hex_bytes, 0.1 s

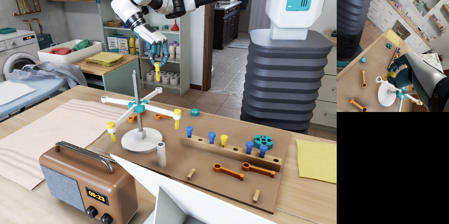R -48 287 883, 3 100 -3, 89 -4 -44, 13, tips 15 31 124, 24 57 125, 6 62 125, -10 43 56, -22 41 51. Base. Camera 553, -2 49 87, 100 4 0

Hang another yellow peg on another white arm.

8007FF852800800800FFF800800800800800800800800800800800800800800800800800800
